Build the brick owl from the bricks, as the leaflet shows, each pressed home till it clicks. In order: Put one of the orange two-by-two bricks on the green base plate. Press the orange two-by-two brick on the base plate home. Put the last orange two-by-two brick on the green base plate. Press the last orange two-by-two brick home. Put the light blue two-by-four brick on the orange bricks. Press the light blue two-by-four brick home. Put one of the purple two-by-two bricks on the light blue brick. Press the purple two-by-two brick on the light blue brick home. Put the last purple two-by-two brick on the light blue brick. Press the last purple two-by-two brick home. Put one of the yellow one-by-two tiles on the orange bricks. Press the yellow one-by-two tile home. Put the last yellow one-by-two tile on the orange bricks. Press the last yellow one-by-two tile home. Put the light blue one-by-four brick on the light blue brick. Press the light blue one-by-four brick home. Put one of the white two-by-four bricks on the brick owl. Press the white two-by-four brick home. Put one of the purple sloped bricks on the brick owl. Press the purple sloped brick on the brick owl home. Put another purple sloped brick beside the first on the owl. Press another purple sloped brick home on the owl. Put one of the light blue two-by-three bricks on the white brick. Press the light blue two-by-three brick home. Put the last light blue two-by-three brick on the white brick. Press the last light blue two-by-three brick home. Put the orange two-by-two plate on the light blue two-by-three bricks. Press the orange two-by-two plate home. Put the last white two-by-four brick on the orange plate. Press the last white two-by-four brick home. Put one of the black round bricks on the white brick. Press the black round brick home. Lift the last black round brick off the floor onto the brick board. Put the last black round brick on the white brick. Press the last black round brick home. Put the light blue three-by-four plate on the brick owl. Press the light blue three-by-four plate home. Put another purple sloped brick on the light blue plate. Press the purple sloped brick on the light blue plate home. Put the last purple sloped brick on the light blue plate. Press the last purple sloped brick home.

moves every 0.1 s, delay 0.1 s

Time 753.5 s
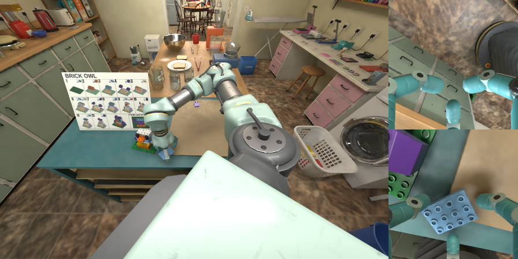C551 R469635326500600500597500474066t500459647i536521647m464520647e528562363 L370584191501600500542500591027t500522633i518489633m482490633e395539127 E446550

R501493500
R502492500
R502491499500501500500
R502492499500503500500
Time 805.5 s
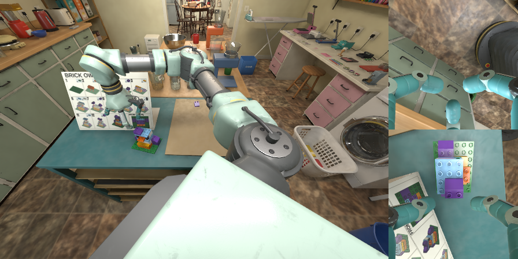C551 R433600343500600500428500430102t500466647i529517647m405555629e502549359 L370583191501600500542500591027t500522633i518489633m482490633e395539127 E446550

R509499501500498500500
R517499503500496500500
R527500506500494500500
R535501508500492501500
R544502509500490500500
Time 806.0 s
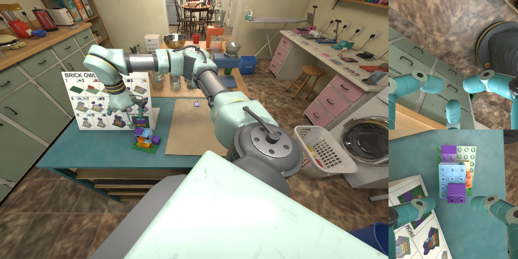C551 R438600344500600500431500427102t500466647i529517647m405555629e508549361 L370584191501600500542500591027t500522633i518489633m482490633e396539127 E446550

R551502510500488500500
R556503511500487500500
R559502512500486500500
R559503513500486500500
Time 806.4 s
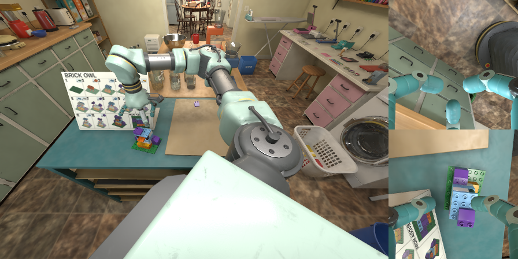C551 R453601348500600500441500419102t500466647i529517647m405555629e524549364 L370583191501600500542500591027t500522633i518489633m482490633e395539127 E446550

R559502513500486500500
R559502513500486500500
R558502513500486499500
R553503516500484499500
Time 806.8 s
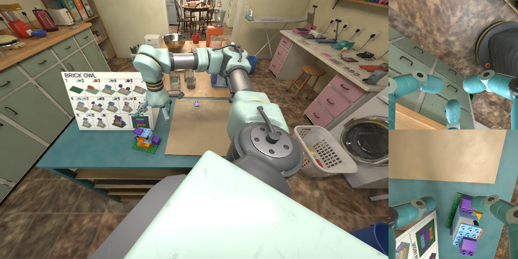C551 R471602352499600500454500411102t500466647i529517647m405555629e543549363 L370583191501600500542500591027t500522633i518489633m482490633e395539127 E446550

R545504519500482499500
R533505522500480500500
R523505525500479500500
R516506527500479500500
